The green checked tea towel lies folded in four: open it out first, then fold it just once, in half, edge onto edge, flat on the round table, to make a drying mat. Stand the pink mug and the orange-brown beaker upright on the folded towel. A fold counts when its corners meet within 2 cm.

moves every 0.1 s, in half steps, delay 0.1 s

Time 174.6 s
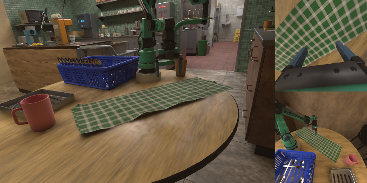C521 R525545409500600500600500503076

R401504455500476500500
R401508455499478502500
R400512454499478502500
R399516455499480502500
R399518455499480502500
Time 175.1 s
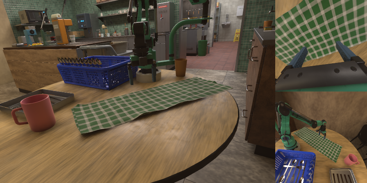C521 R501546399500600500598500521076

R401522459499482502500
R401526459500482500500
R406526462500482500500
R411526465499484502500
R429522471499488502500
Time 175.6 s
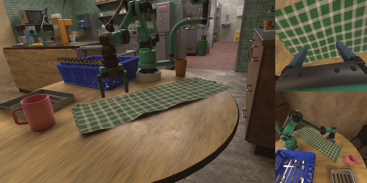C521 R473553387500600500592500539076

R453514481500492500500
R474508489
R491502495499498502500
R498500499
hold
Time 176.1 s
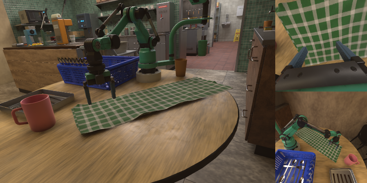C521 R464555384500600500590500543076

R500504500
R500518500
R500536500
R500544500
R500544500
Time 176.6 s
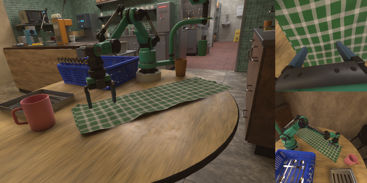C521 R464561384500600500590500543076

R500536500
R500528500
hold
R498504499
R487504494
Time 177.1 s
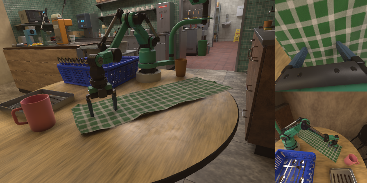C521 R464567384500600500590500543076

R476502490
R468502488
R467502485
R467502485
R471502487
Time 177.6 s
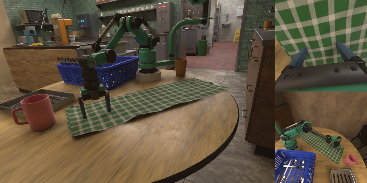C521 R458567381500600500590500543076

R481502493
hold
hold
hold
R498480499
R498460499500502500490
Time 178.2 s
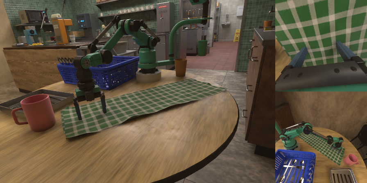C521 R455567380500600500590500543076

R496452500497510501460
R492454498493518503500
R489456496488528504500
R486458496485534505500
R486460496485536505500
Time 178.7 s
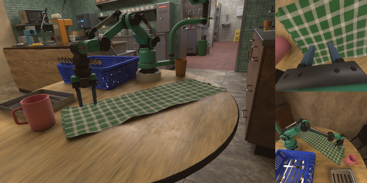C521 R453555379497600494596504528036

R486462496488534504500
R483464494487536506500
R481466493485536505500
R479468492485534505500
R475472492485534505500
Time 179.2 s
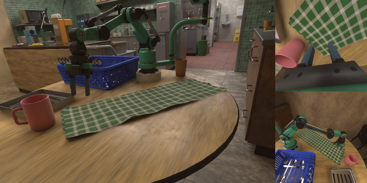C521 R448545378489598483599510496036

R471476490481532505500
R471480487476530504500
R469482486474528505500
R465486484475528506500
R463490485476528504500
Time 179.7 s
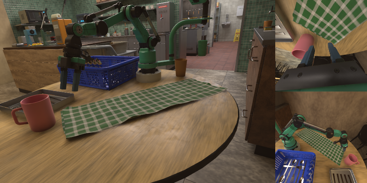C521 R440540375478593469593510466036

R461492483475528503500
R459492482474528505500
R459492482475528506500
R463492485475526506500
R466492487479522504500
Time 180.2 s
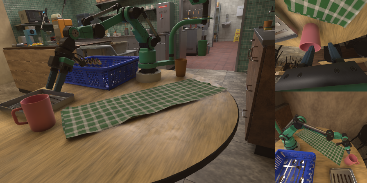C521 R430537370465583457581504442036

R479496492487514502500
hold
hold
hold
R492514490
R484528481
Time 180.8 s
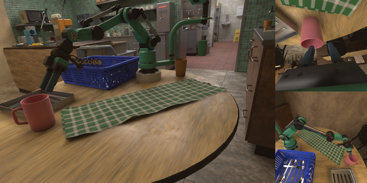C521 R426537369460579453576500435036

R479538476
R479540473
R479538476
R484532481
R490518489
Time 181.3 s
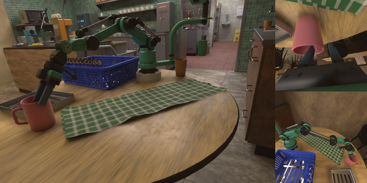C521 R421546363460579453576500435036

hold
hold
R500500500500500500464
hold
R499500497
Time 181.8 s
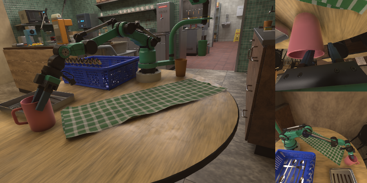C521 R420548361460579453576500435034

hold
R500500500
hold
hold
hold
R508484502
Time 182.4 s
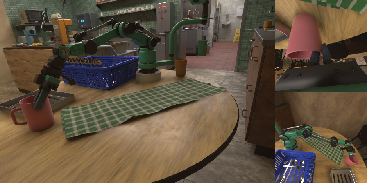C521 R420548361460579453576500435008

R517470506500498500500
R539476512500494500500
R563490519500490500500
R574498524502490501500
R576500525502488501500
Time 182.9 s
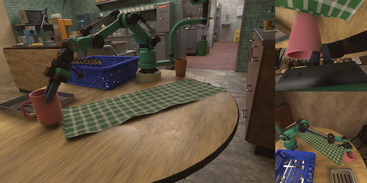C521 R430544364462579451579500439008

R577500523500488500500
R577500523500490500500
R576500525500490500500
R574500524500488500500
R577500523500488500500
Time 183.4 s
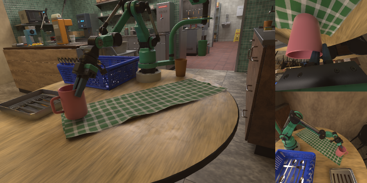C521 R450544371467579448584500446008

R574500524500488500500
R565504520500490500500
R547508514501494498500
R528514508
R510518503502498501500
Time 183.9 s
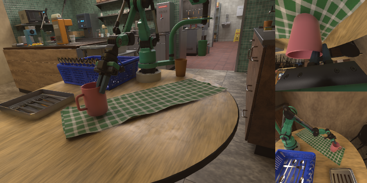C521 R465545376471579445588500453008

R502512501
R500504500
hold
R500500500
R500500500500500500524
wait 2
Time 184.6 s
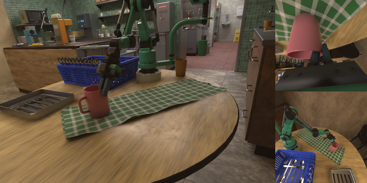C521 R467547376472579446589500454008

hold
hold
hold
R500498500
R505488508
R509476517
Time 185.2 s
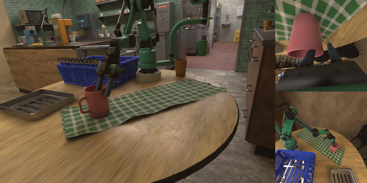C521 R467547376471579446589500454032

R512464526
R515458530
R514462527
R511472521
R505486510
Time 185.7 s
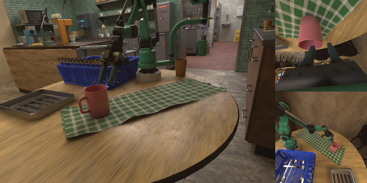C521 R470538383472579446589500454032

hold
hold
R487494506512494500500
R472486516522486502500
R463484519529482501500
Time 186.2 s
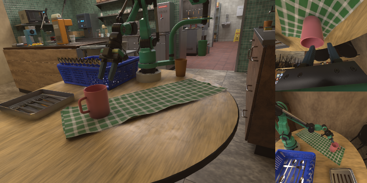C521 R469536385473582449590503457032

R460486520531480500500
R458490519529478501500
R454494519528478500500
R443502517526474499500
R438508514523472497500
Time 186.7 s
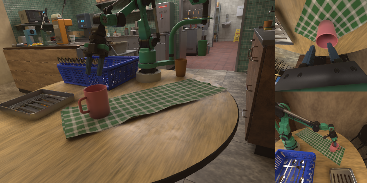C521 R457533390481593468597512477032

R433514514523472497500
R433516514523472497500
R434522512523470497500
R438528510523470497500
R440540506516472496500
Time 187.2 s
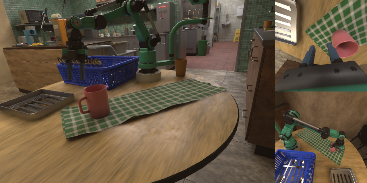C521 R442536393490598482599511503032

R441554502510472492500
R445570498503472490500
R451576496502472489500
R463564496502478492500
R474546496501486494500
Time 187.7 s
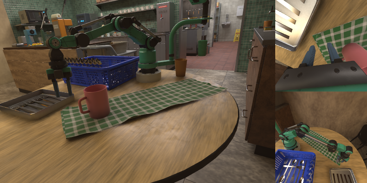C521 R426553393502599490595502532032

R488524497
R497506501500498500500
R500500500
hold
hold
R509510508501498503468
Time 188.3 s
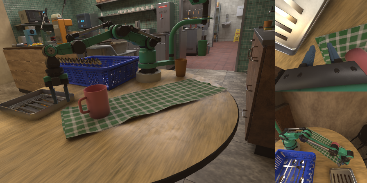C521 R424558393504599490593500536032

R517522515503496507500
R520530517505496508500
R519530516504496505500
R511528509502498504500
R502524504
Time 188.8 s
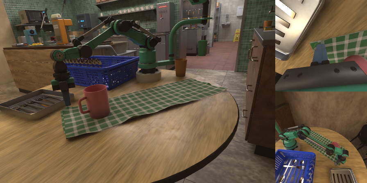C521 R427563396500600493592503539000

R494518499500500500500
R489508496
R487502494
R485500493
R485500493
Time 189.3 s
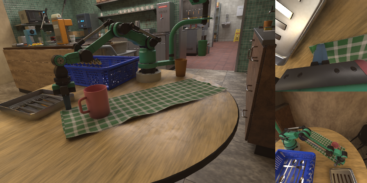C521 R426567396499600493592504539000

R485500493
R484500492
R485502493
R491500495
R497496498
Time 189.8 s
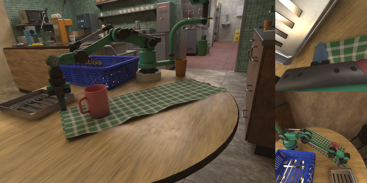C521 R422567394499600493592504539000

R503482499
R504464500
R505456499
R505460499
R503476499
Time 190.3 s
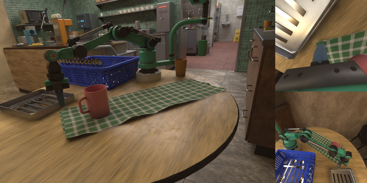C521 R422561393499600493592504539000

R501490498
hold
R500500500
R502498501
R507478504503502499500
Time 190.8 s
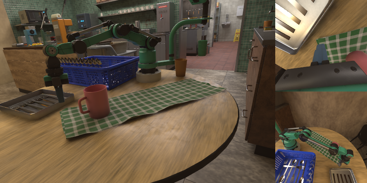C521 R423558393499600493592504539000

R514456508505502499500
R526432511510504499500
R543418514510506499500
R567422512507504500500
R588440509
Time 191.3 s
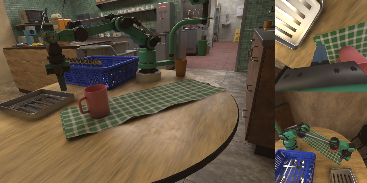C521 R428544395500600499593501537000

R603456508
R606466510501500498536
R609474512501498498500
R610482515500494500500
R610492519500492500500
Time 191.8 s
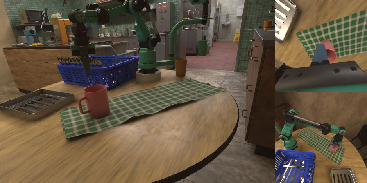C521 R454533398499600500593500537000

R612498523501490498500
R609500524501488498500
R611502525501488498500
R611504529499490497500
R609506533498490499500
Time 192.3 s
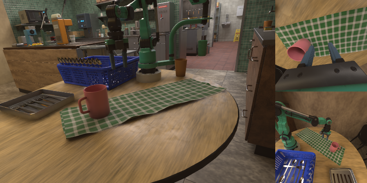C521 R483532404499600500589501545036

R607506536500486500500
R606506541501482498500
R601506545501478498500
R601508549501472498500
R600508555501470498500
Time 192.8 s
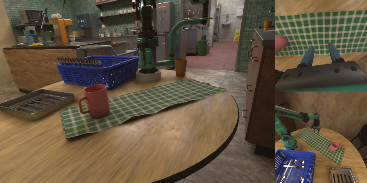C521 R511533414499600500582501557036

R598510559501468498500
R594510561501468498500
R593510563501468498500
R590510571501468498500
R583510576501468498500
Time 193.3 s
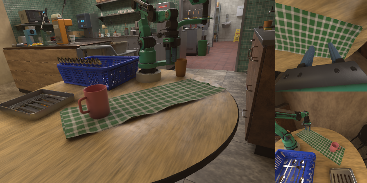C521 R536536430499600500563501578036

R571510587504464498500
R560508594507464497500
R544508601508462498500
R531508607509462496500
R522506607509464496500
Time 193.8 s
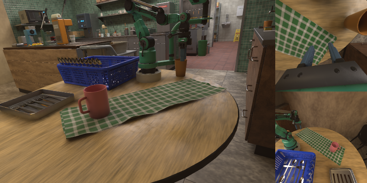C521 R553538453500600503536497593036

R520506603509466496500
R513504583508472498500
R509504559507480497500
R506502532504490498500
R504500512503496499500
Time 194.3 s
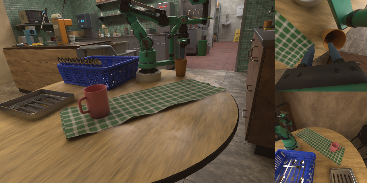C521 R557540476501600509510491599036

hold
hold
R501514503
R500532504
R500542504
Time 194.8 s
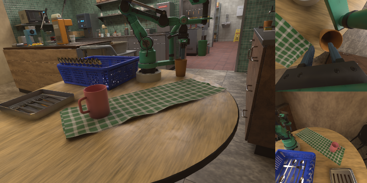C521 R557541478501599510508490599036

R501544503
R501540503
R499532502
R500518500
R500506500
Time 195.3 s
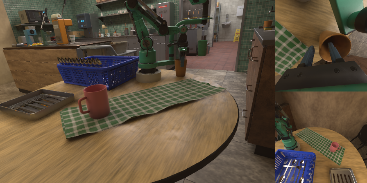C521 R557552479501599510508490599036

hold
R500500500500500500464
hold
hold
hold
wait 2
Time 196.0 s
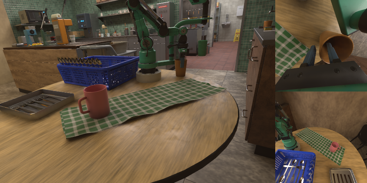C521 R557552479501599510508490599017

hold
hold
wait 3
R500482496500502500500
R499468486500504500500
R495474462500516500500
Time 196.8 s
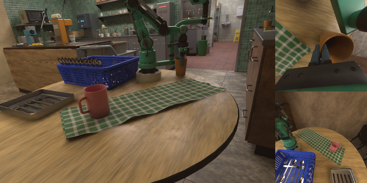C521 R557550478501599510509490599004

R490490438500528500500
R490498424500536500500
R491498422498536499500
R488500423497536501500
R484500422499538502500
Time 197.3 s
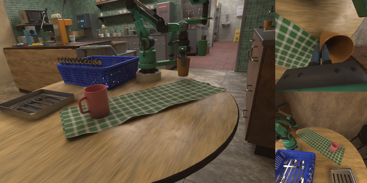C521 R555548461504599510535489593004

R478500424500536500500
R475500425500536500500
R469500423499536502500
R464500424497536501500
R458502426497536501500
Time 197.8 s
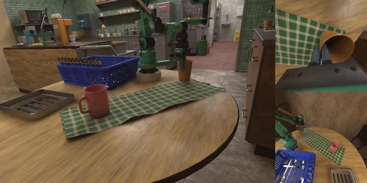C521 R548547441506599508564490577004

R457502428500536500500
R457500428500536500500
R458500430499536502500
R466506444499528502500
R476512462500518500500
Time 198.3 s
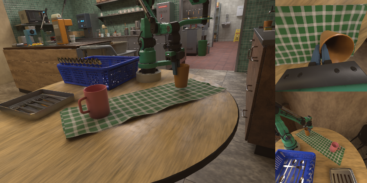C521 R537548423508599505585490552004

R488518481500510500500
R497520493
R500514500
R500504500
hold
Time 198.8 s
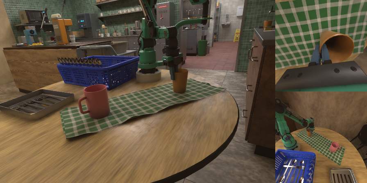C521 R535552419509599505588490547004

hold
R500500500500500500528
hold
hold
hold
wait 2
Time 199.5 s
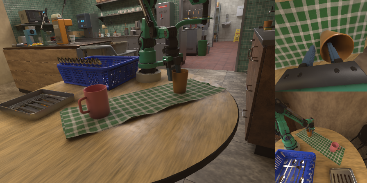C521 R535552419509599505588490547032

R500498500
R498480499
R497460498
R490440497
R483426497499502502540
R465418495497514505540
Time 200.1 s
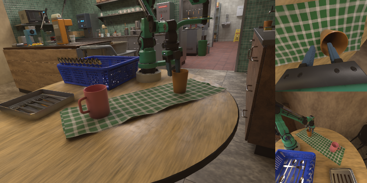C521 R534544418509599505588490547032

R449420495497524510540
R441424497497530510540
R441430497497528510540
R453448497498522508523
R469464498499514506500
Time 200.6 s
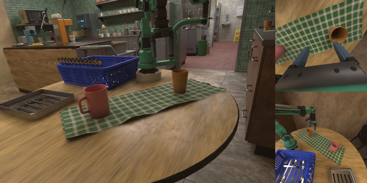C521 R522524418503600501595497530072

R484480500498508503500
hold
hold
hold
hold
